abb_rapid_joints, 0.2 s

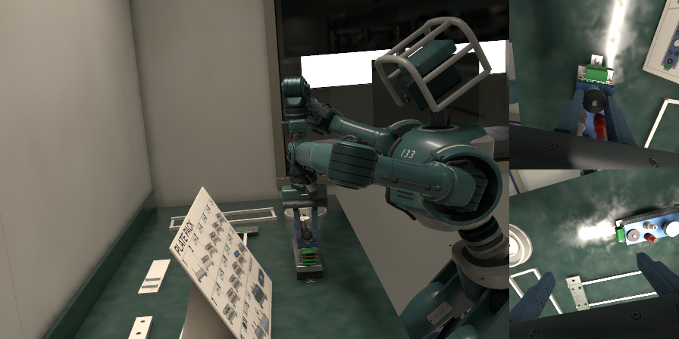R joints 108 42 -71 107 -66 115 -108, 379 -173 1038, 0 0 -100, 0 100 0, 110. L joints 112 31 -100 112 -72 84 165, 385 79 899, 0 -1 -100, 100 -7 0, 29. Torso joints 256. Base. Camera 461 1409 1365, 3 -98 -21, -100 -1 -8
T_ROB_R: MoveAbsJ [107.8,42.1,-70.6,106.6,-66.4,115.0,-107.8], vmax, fine, tool0;
T_ROB_R: g_MoveTo 110.0;
T_ROB_L: MoveAbsJ [112.1,30.7,-100.5,112.2,-72.0,83.7,165.0], vmax, fine, tool0;
T_ROB_L: g_MoveTo 28.7;
Set_torso [256.3];
Set_base [0.0,0.0,0.0];

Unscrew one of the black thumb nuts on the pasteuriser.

T_ROB_R: MoveAbsJ [107.9,42.1,-70.6,106.7,-66.3,115.0,-107.8], vmax, fine, tool0;
T_ROB_L: MoveAbsJ [112.3,30.8,-100.4,112.2,-71.8,84.0,164.9], vmax, fine, tool0;
T_ROB_L: g_MoveTo 0.0;
Set_base [-0.2,-0.1,0.0];
